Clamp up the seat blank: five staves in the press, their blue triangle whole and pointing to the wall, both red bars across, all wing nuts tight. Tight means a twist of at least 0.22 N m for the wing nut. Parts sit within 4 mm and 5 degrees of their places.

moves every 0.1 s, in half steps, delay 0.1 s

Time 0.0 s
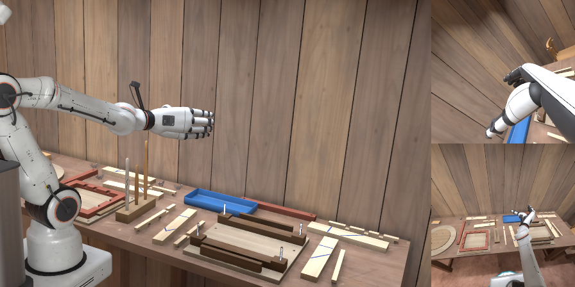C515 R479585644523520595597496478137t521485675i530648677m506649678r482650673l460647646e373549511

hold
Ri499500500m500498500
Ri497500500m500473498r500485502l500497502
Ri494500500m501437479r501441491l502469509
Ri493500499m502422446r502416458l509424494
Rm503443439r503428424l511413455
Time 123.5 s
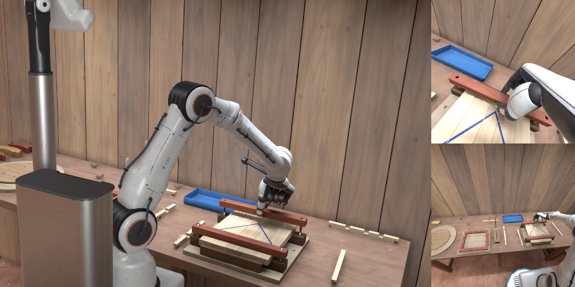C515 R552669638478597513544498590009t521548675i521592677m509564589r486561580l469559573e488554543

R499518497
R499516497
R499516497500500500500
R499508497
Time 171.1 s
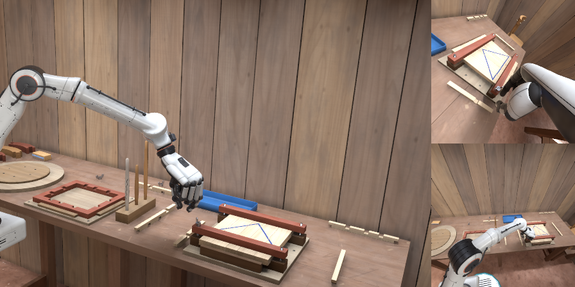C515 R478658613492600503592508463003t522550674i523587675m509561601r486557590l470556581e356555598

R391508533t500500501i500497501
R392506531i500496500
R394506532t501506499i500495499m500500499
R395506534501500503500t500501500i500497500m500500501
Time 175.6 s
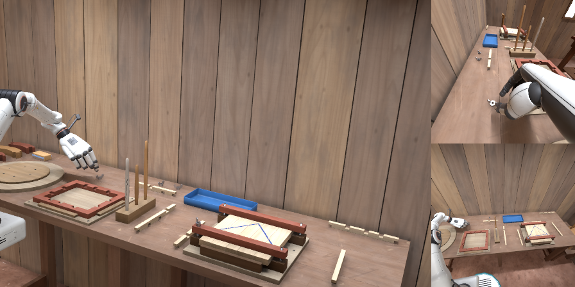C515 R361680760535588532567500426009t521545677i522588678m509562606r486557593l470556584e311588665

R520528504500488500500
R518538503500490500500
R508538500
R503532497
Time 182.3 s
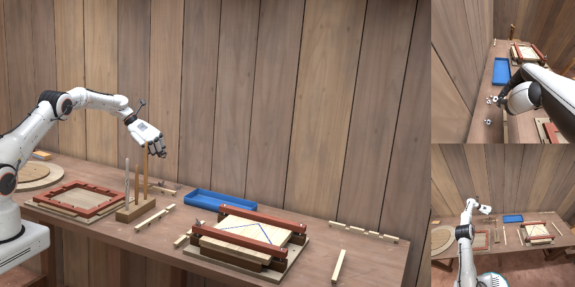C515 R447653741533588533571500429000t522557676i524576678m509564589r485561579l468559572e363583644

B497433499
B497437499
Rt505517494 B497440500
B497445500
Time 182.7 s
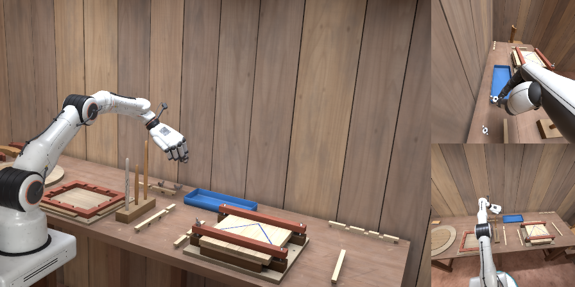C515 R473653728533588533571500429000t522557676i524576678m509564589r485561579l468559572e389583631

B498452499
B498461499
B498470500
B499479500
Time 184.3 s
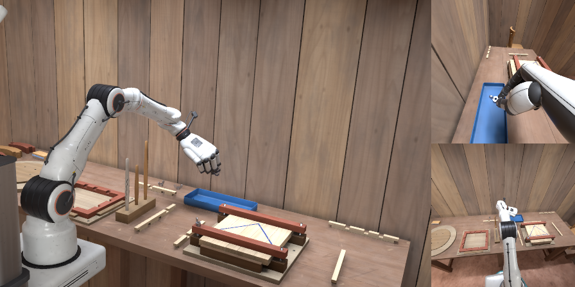C515 R507654694533588534571500430000t522557676i524576678m509564589r485561579l468559572e415567604

R539504395498504499500
R540504397
R541504402
R542502398
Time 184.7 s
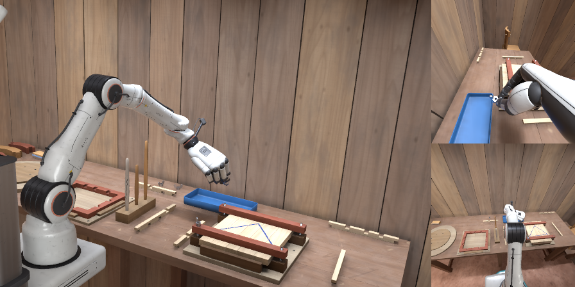C515 R517656669534588533570500429000t522557676i524576678m509564589r485561579l468559572e417557589

R541500395
R539498395500502500500
R538498397
R538498397
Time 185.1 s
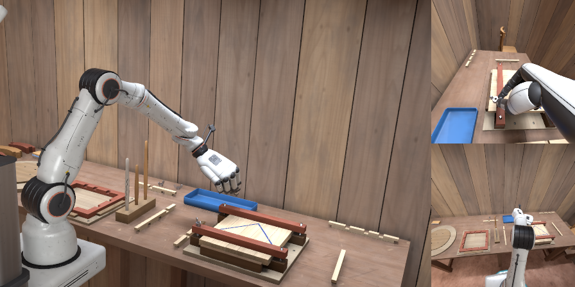C515 R526657649534588534570500429000t522557676i524576678m509564589r485561579l468559572e417553581

R538502397498504499500
R541502395
R542502400
R542502400
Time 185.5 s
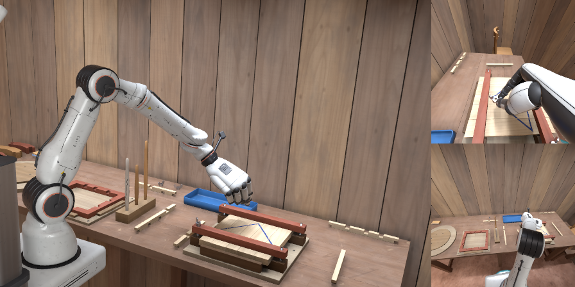C515 R537658624534588533569500428000t522557676i524576678m509564589r485561579l468559572e418549570

R539502401
R540500399
R540500399
R540502397498504499500
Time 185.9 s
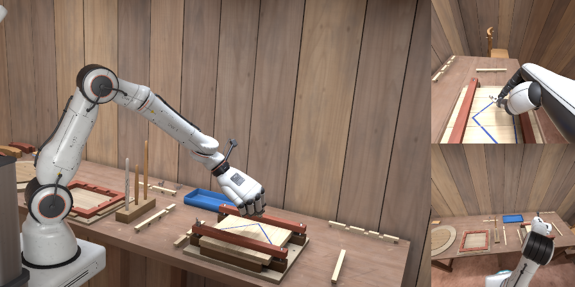C515 R545658605534588533570501428000t522557676i524576678m509564589r485561579l468559572e419549564

R540504399
R542506400
R540508406
R530516423
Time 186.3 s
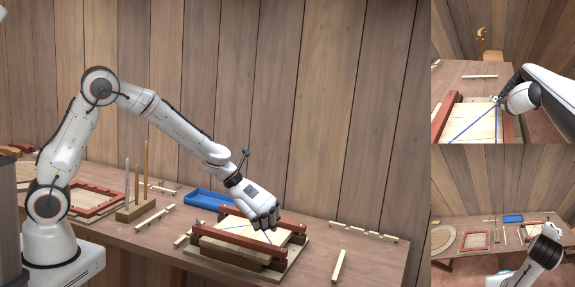C515 R554660583534588533569501427000t522557676i524576678m509564589r485561579l468559572e423549559

R516524448
R508516475
hold
R497498501
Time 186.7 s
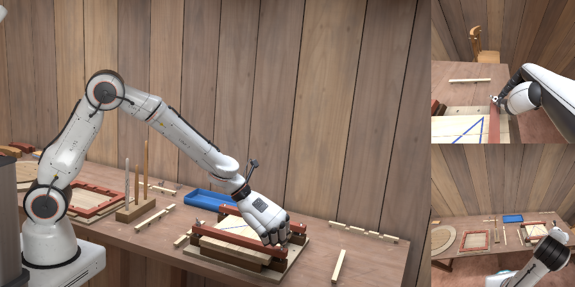C515 R559664570534588533569501427000t522557676i524576678m509564589r485561579l468559572e428551555

R497498501
hold
hold
R497498501
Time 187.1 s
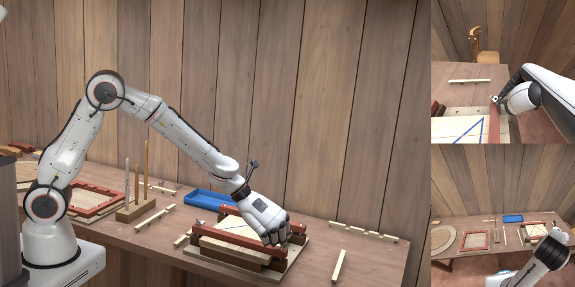C515 R559664570534588532568500427000t522557676i524576678m509564589r485561579l468559572e428551556

R497498503
hold
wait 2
R496500499
R494502498502500501500
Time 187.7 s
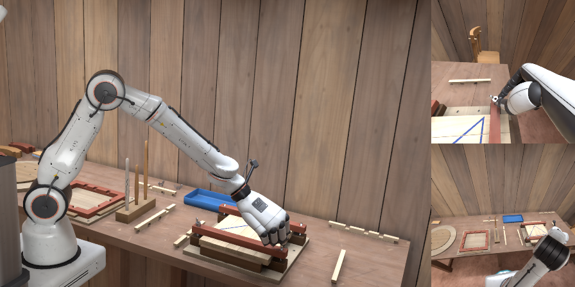C515 R559664571534588532568500427000t522557676i524576678m509564589r485561579l468559572e428551556

R494504498
R496504501
R496506501
R497508501
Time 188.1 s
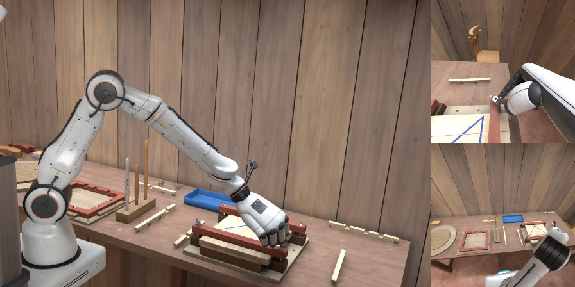C515 R559665571534588533568501427000t522557676i524576678m509564589r485561579l468559572e428551556

R498508499
R498506499
R496506499
R496508501500502500500
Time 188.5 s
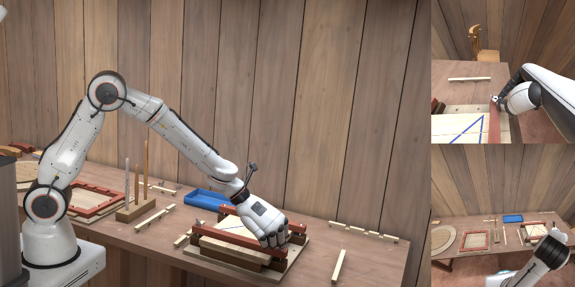C515 R559667571534588533568501427000t522556676i524575678m509564589r485561579l468559572e429552556

R495508503500514500500
R494506506500526500500
R493504510498534499500
R493502510497536501500
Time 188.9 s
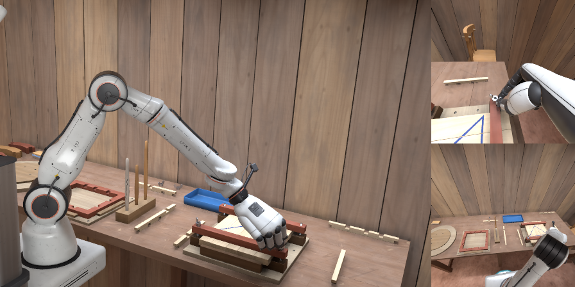C515 R558668571537588530561501421000t524556676i524575678m509564589r485561579l468559572e429552558

R493502510499536502500
R493502510500536500500
R495500511500534500500
R495500509499534502500
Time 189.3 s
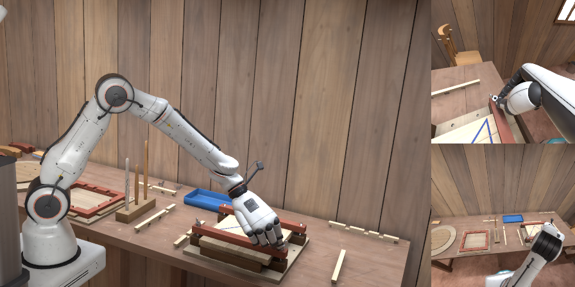C515 R557668572544588518537500407000t524556676i524575678m509564589r485561579l468559572e432555563

R495500509499528502500
R496500507500522500500
R497494503500514500500
R499490502t501518494
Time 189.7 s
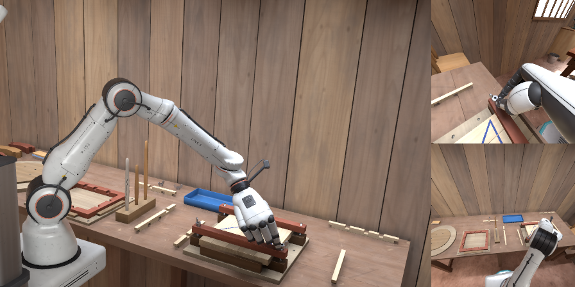C515 R557668573547588508516501401000t524556676i524575678m509564589r485561579l468559572e436558568

R498486499
R498486499
hold
hold
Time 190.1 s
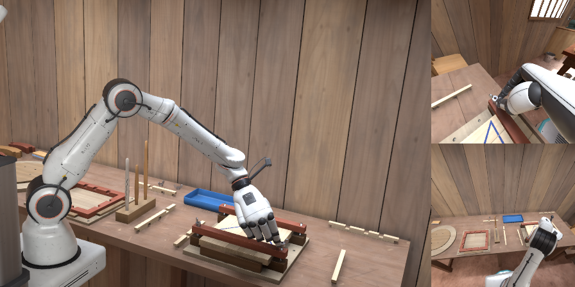C515 R557666573547588507514500401000t524556677i524575678m509564589r485561579l468559572e436558568

hold
hold
hold
R496498499
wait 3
R498492499
R496486499t500518494
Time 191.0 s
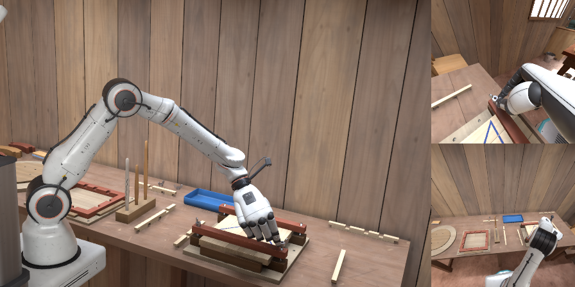C515 R557666573547588507514500401000t524556677i524575678m509564589r485561579l468559572e436558568

R496488499
hold
hold
R501498498500490500500
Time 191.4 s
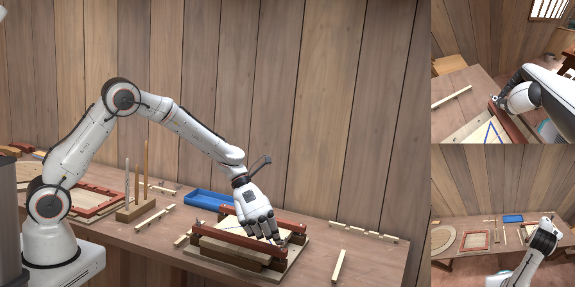C515 R556664573547588507514500401000t523556677i524575678m509564589r485561579l468559572e435557568

R502498494499478502500
R500498492499470502500
R501496490499464502500
R503496490499462502500
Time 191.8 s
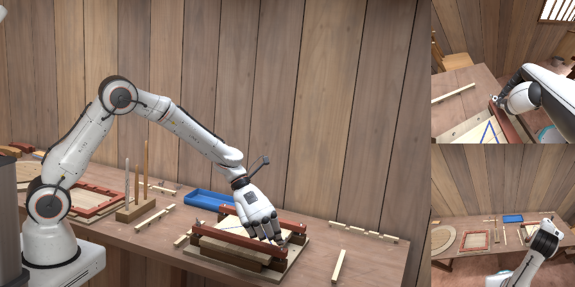C515 R557665573544589513527500404000t523556677i524575678m509564589r485561579l468559572e433555565

R503496490499464502500
R504498493497464501500
R504496493497464501500
R502496492499468502500
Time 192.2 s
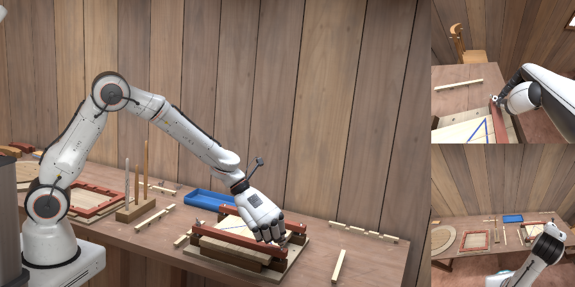C515 R558665572536590524556499417000t523556677i524575678m509564589r485561579l468559572e429552559

R502498492500476500500
R501496496500486500500
hold
hold
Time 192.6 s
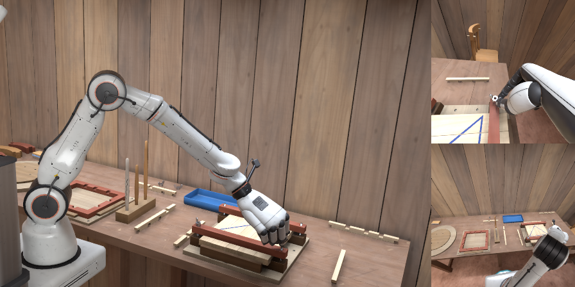C515 R559664571531591529568500427000t523556677i524575678m509564589r485561579l468559572e428551556

hold
R498504499
R496510499
R496510501
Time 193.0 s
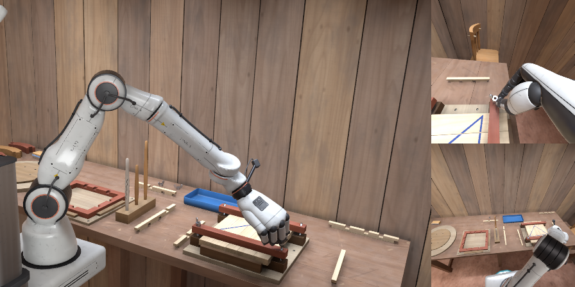C515 R559665571531591529568500427000t523556677i524575678m509564589r485561579l468559572e428551556

R497506501
R497504501t500518493
R498504499
R498506499
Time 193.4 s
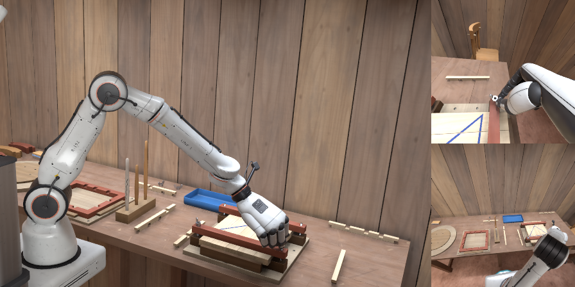C515 R558667571531591529568500427000t523556676i524575678m509564589r485561579l468559572e429552557

R498508499500502500500
R495506503500514500500
R493504508500526500500
R493504510500534500500
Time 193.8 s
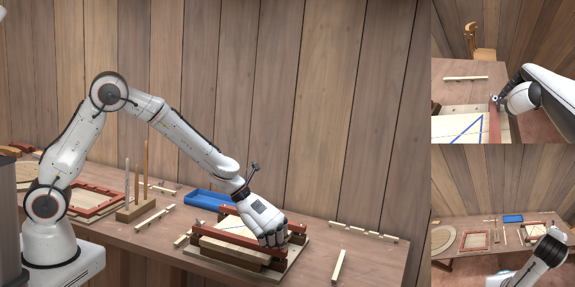C515 R558667571533590527563500422000t523556676i524575678m509564589r485561579l468559572e430552557

R493504510499536502500
R495504509499536502500
R497504510499536502500
R496504511499534502500
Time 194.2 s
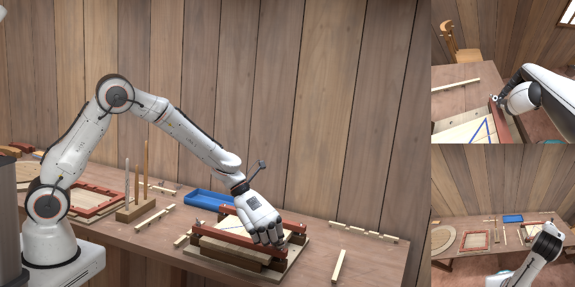C515 R557668572540590516536500407000t523556676i524575678m509564589r485561579l468559572e434556564

R495502511500532500500
R495500511500528500500
R495500509499524502500
R496496505499514502500
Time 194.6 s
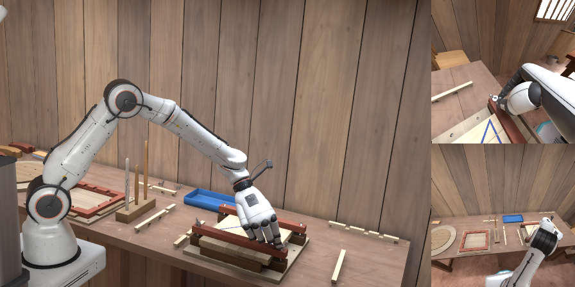C515 R557668573542590508517500402000t523556676i524576678m509564589r485561579l468559572e437558567

R497490503
R496486501
R496482501
hold
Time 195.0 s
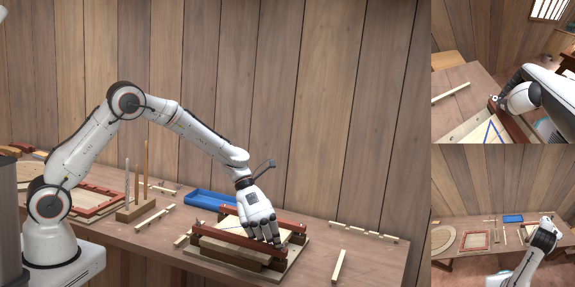C515 R557668574541591506513500401000t522556676i524576678m509564589r485561579l468559572e438560569

Rt500517494
hold
hold
R503484505501500511500t500509497i501490496
R508484507502498521500t501500500i500499500
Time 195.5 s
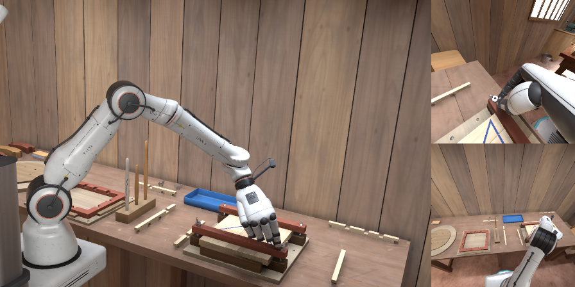C515 R557667574538592505513500401000t521557676i523577679m510564589r485561579l468559572e439561569

R512486508502498526500t501499500i500501500
R514488509504498528500t501497500
R514494509503498530500t500497500i500500499
R513496510503498530500t500496500
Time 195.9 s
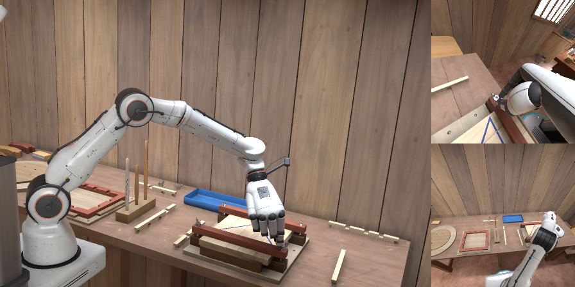C515 R558666575520598507513504401000t522555676i523581680m510564589r485561579l468559572e444565569

R512498510504498528500t500491500i500505498m500499506r500498505l501498505
R512500510502498526500t500486500i500510497
R506500508503498516500t499482501i499517497m499498511r500498510l501497508
R501500504503498505500t500486501i499519497m499500506r500499507l501499505
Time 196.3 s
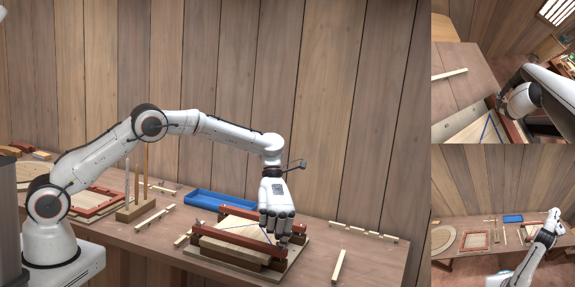C515 R560666577499600508513508401015t522541676i522593677m509562596r485559585l469557577e455577571

Rm499501505r500500505l501500504
Rt500497500i500502501m500500503r500500503l501500502
R494498498500498500500i500496503m500499505r500500503l501500502
R483496501500488500500i500494503l500500502
